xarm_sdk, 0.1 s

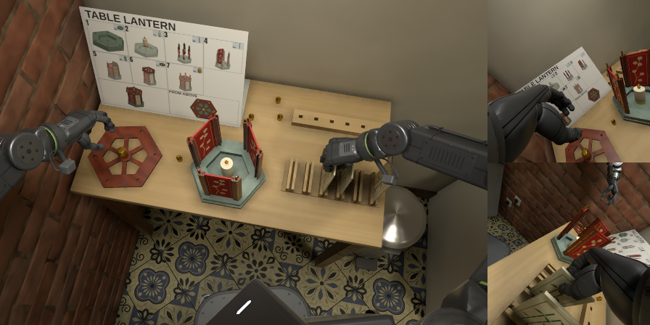R 448 -216 152, 0 0 -100, 18 98 0, 2, tips 13 29 105, 18 46 105, 3 43 106, -11 41 103, -23 41 92. L 532 298 260, 3 -27 -96, -88 45 -15, 30, tips 12 -18 105, 20 -60 105, 6 -61 105, -8 -34 55, -18 -33 50. Base. Camera 151 25 1063, 34 -3 -94, -9 -100 0
right.set_servo_cartesian([448.1, -216.4, 152.0, 179.8, 0.1, 169.4])
right.set_gripper_position(23)
right.move_thumb(12.6, 29.5, 104.8)
right.move_index(17.5, 45.6, 105.0)
right.move_middle(3.0, 42.9, 105.8)
right.move_ring(-11.1, 40.5, 103.1)
right.move_little(-23.1, 40.7, 91.7)
left.set_servo_cartesian([531.5, 298.2, 260.0, -170.9, -13.1, -119.0])
left.set_gripper_position(313)
left.move_thumb(12.3, -18.2, 104.6)
left.move_index(20.2, -60.3, 105.0)
left.move_middle(5.6, -60.5, 105.3)
left.move_ring(-8.0, -33.5, 55.3)
left.move_little(-18.2, -33.0, 49.8)
base.move(0.0, 0.0, 0.0)

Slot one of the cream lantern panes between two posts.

right.set_servo_cartesian([448.1, -217.0, 155.9, 179.8, 0.1, 169.3])
right.set_gripper_position(0)
right.move_thumb(12.6, 32.6, 104.5)
right.move_index(18.0, 45.0, 104.7)
right.move_middle(3.2, 41.9, 105.7)
right.move_ring(-10.1, 39.6, 102.1)
right.move_little(-23.0, 40.6, 91.7)
left.set_gripper_position(307)
left.move_thumb(12.4, -18.7, 104.6)
left.move_ring(-8.0, -33.4, 55.3)
left.move_little(-18.1, -33.0, 49.8)
